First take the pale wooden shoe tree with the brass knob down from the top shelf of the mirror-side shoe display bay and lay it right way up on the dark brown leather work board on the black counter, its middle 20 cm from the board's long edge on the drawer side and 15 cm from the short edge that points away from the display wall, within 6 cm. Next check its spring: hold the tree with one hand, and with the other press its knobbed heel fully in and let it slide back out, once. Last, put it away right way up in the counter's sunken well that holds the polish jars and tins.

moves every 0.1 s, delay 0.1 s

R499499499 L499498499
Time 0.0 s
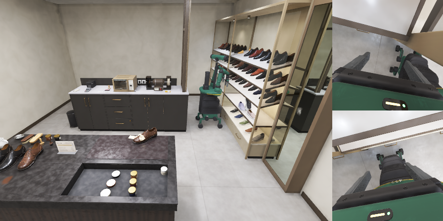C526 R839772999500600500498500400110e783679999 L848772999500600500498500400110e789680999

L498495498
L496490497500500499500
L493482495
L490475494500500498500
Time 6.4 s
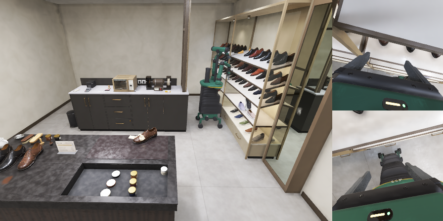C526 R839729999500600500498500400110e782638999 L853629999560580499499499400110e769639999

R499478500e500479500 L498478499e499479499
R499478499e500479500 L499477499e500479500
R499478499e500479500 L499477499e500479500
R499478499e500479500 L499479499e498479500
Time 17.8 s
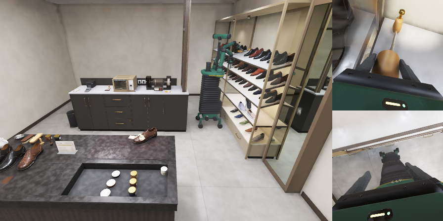C526 R840672999500600500498500400110e783579999 L923591999577564503504500400073e802583999

L486491491
L489494492
L492495494
L495497496
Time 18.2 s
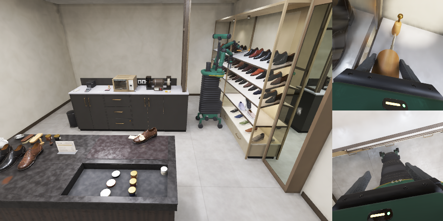C526 R840672999500600500498500400110e783579999 L918588999577564503504500400073e798582999

hold
hold
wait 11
L496498498
L495499497
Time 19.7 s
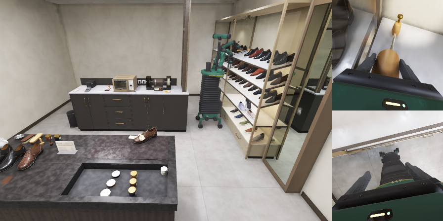C526 R840672999500600500498500400110e783579999 L918588999577564503504500400073e797582999

L493500497
L493501497
L492501497
L493502497
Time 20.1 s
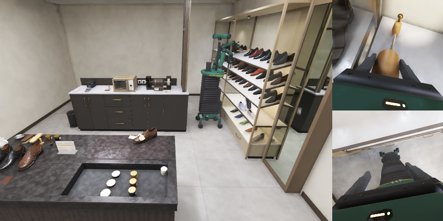C526 R840672999500600500498500400110e783579999 L916589999577564503504500400073e794581999

L493502497
L493501497
L493501497
L494502498
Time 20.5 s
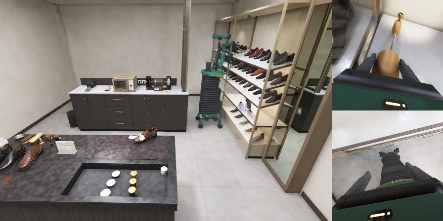C526 R840672999500600500498500400110e783579999 L914591999577564503504500400073e792580999

L494502498
L493501498
L493502498
L493502498
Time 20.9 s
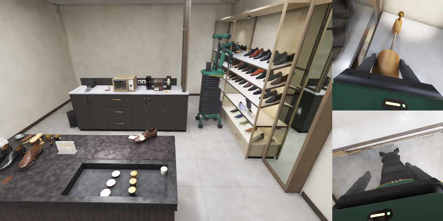C526 R840672999500600500498500400110e783579999 L913593999577564503504500400073e789580999

L493501498
L494501498
L494502498
L494503497
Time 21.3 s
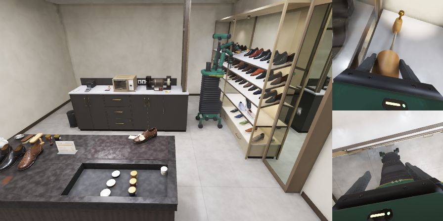C526 R840672999500600500498500400110e783579999 L911594999577564503504500400073e787579999

L494502497
L495502497
L495502498
L494502498
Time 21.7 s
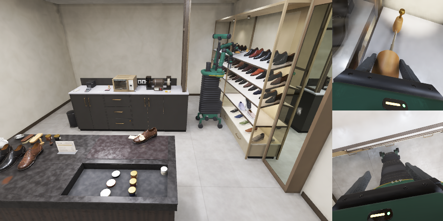C526 R840672999500600500498500400110e783579999 L909596999577564503504500400073e784579999

L494502498
L494502498
L495503498
L495503498
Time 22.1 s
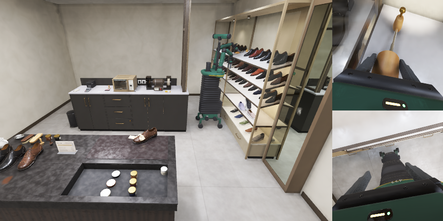C526 R840672999500600500498500400110e783579999 L908598999577564503504500400073e782579999

L495503497
L495502497
L495503498
L495503498
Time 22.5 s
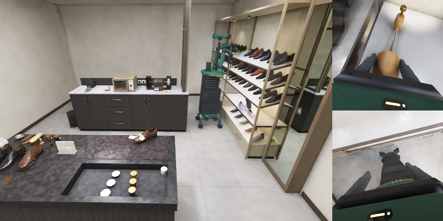C526 R840672999500600500498500400110e783579999 L907601999577564503504500400073e780579999

L495503498
L496502498
L496503498
L495504499
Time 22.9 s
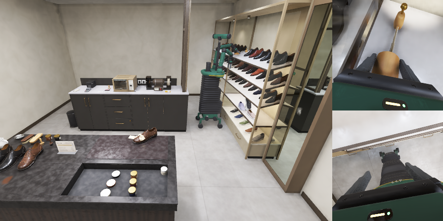C526 R840672999500600500498500400110e783579999 L906603999577564503504500400073e779579999

L495503499
L496502499
L497501499
hold
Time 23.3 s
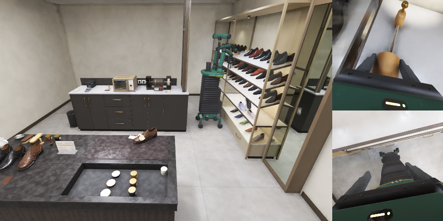C526 R840672999500600500498500400110e783579999 L904605999577564503504500400073e777579999

hold
hold
L499498499500500500500
hold
hold
hold
L498498499500500500500
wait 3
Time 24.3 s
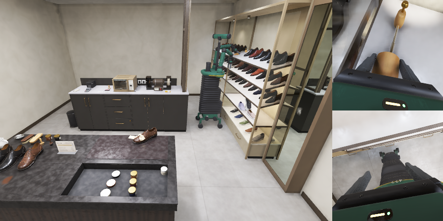C526 R840672999500600500498500400110e783579999 L904605999577564504504501400073e777579999

L498498499500500500526
hold
hold
hold
hold
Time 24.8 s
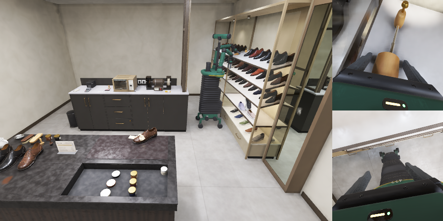C526 R840672999500600500498500400110e783579999 L904605999577564504504501400099e777579999

L500498498
L502498498499501502500
L504497497499501503500
L505496498499501505500
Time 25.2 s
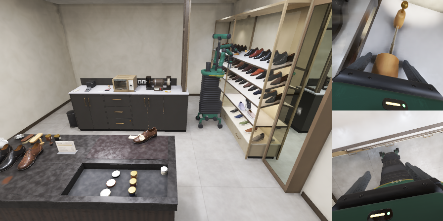C526 R839672999500600500498500400110e783579999 L905605999575566502503500400099e779579999

L507494498500501506500
L509494498500501506500
L509495498500501507500
L509496497500501507500
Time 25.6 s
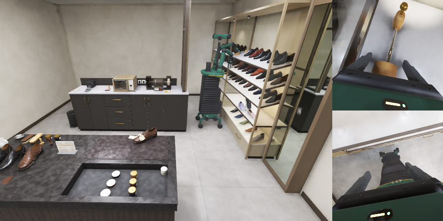C526 R840672999500600500498500400110e783579999 L909603999569572501502500400099e787579999

L509496497500502507500
L510497498500502507500
L509498498500501506500
L508499498500500505500
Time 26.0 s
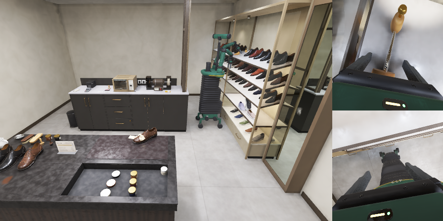C526 R840672999500600500498500400110e783579999 L914602999561579499500500400099e801583999

L506499498500500504500
L503499498500501503500
L501498498500501502500
hold
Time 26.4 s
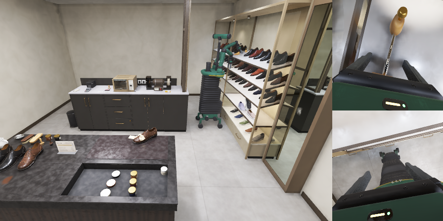C526 R840672999500600500498500400110e783579999 L917602999556583499499499400099e812587999

hold
L497499498500500499460
L496499499500500500460
L496499499500500500460
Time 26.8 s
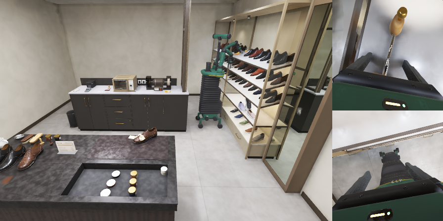C526 R840672999500600500498500400110e783579999 L916602999556583499499499400085e813588999

L497499500500500500460
L497499499500500500460
L498499499500500500460
L498499499500500500460
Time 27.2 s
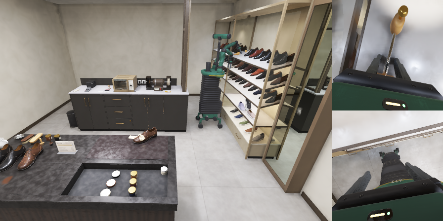C526 R840672999500600500498500400110e783579999 L916603999556583499499499400034e812587999

hold
hold
L499498498
hold
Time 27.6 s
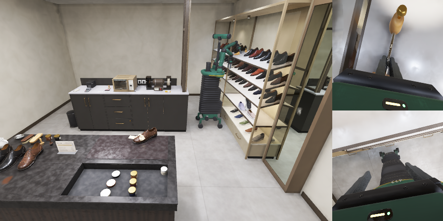C526 R840672999500600500498500400110e783579999 L916603999556583498499499400013e812587999

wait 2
L497496498
L495493498
L492489498
L489487497
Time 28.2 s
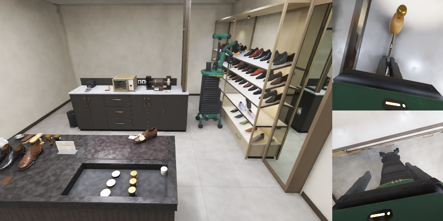C526 R840672999500600500498500400110e783579999 L916602999556583498499499400013e812587999

L486486496
L484487495
L483488494
L483491492
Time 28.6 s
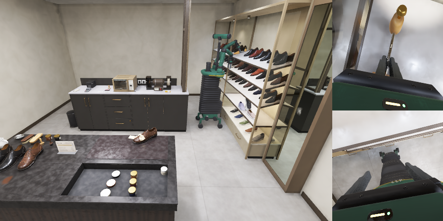C526 R840672999500600500498500400110e783579999 L911597999556583499499499400013e810586999

L484493491
L486495491
L488496493
L491497495
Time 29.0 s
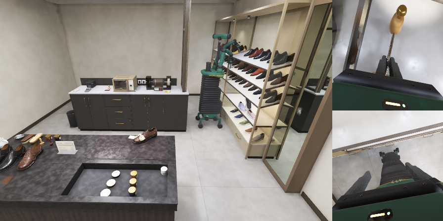C526 R840672999500600500498500400110e783579999 L905595999556583499499499400013e804584999

L494498497
hold
hold
hold
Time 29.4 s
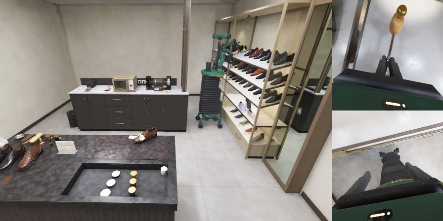C526 R840672999500600500498500400110e783579999 L903595999556583499499499400013e801583999

hold
hold
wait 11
Re505500495
R498499497500499500460e508500490 L495497498
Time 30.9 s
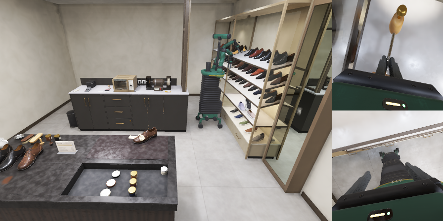C526 R840672999500600500498500400110e783579999 L904595999556583498499499400013e801583999

R498499493500498500460e511500483 L490498496501502501500
R499497486501496499460e515501468 L484498493501504501500
R499493478502493498460 L478497490501506502500
R500488470503490497460 L473497487501507503500
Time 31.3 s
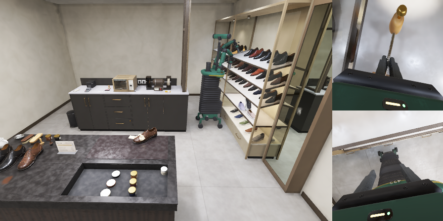C526 R839674999498600497500497400070e785579999 L900595999555584497495500400013e798582999

R502483463504487495460 L469498484501509503500
R503483460504487494460 L468498483501510503500
R500491464502489497466 L467499483501510504500
R497497470499489499500 L468499486501510504500
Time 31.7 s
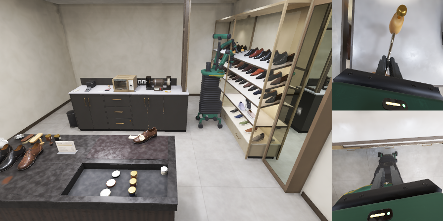C526 R841670999503600502517501401012e791583999 L888595999551586491481501402013e789580999

R498497474499489499500 L471500491501510504500
R499497476499489500500 L474500494500510504500
R500496477499490500500 L477501495500510504500
R500497478499490499500 L480501496501510503500
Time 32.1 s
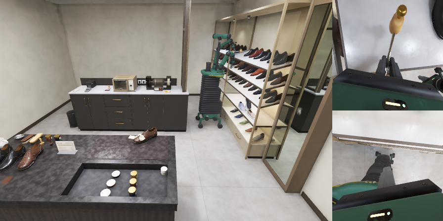C526 R841669999504600503534501406000e791590999 L875596999544588484465500406013e781579999

R500497478500489499500 L481501495502510503500
R499497479500489499500 L481500495502510502500
R498498480500490499500 L482500495501510502500
R497498482500490499500 L482500496501510502500
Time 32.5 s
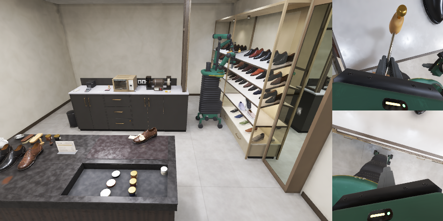C526 R841668999505600504549501413000e789596999 L868597999538590479451501413013e777579999

R498497484500490498500 L483501497501510502500
R498496486501490498500 L484501497501510501500
R498496487501490499500 L485501498502510501500
R498496487502490499500 L485501497502510502500
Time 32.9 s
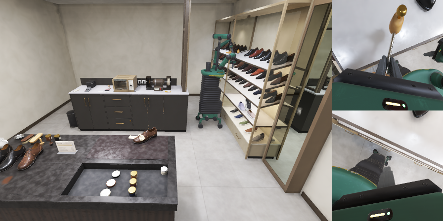C526 R841667999507600506560501420000e787601999 L862598999534591476439502421013e775579999

R499496488502490498500 L485501497501510502500
R498497488502490498500 L486502498501510502500
R497497488502490499500 L487502498502510502500
R498497488502490499500 L487502498502510502500
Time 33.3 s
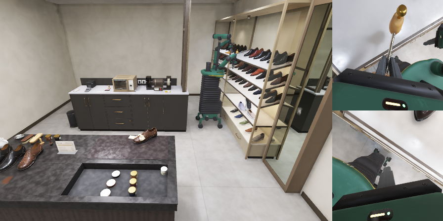C526 R841666999508599511572502430000e786608999 L857599999528592473428501431013e774579999

R498497489503490498500 L487502499501511501500
R498496490503490498500 L488503499501511501500
R498496490502490499500 L488503499502510502500
R498496490502490499500 L489503500502510502500
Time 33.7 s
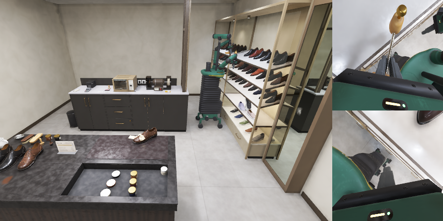C526 R840665999507598517583504444000e784617999 L852602999521593471416501445013e773579999

R498496491502490498500 L489503501501510501500
R498496492502490498500 L490504501501510501500
R497496492502490499500 L490504501502510502500
R497496492502490499500 L490505501502510502500
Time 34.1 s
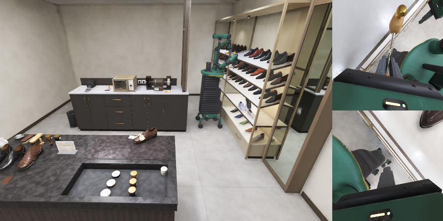C526 R840664999507597522590503456000e783622999 L849604999515594470410501457013e772579999

R498497493502490499500e498510495 L491507501501510501500
R498497494502490498500e493503498 L491509502501510500500
R497496495502490498500e492501499 L491511503501510500500
R497496496502490499500e494501499 L491513503501510500500
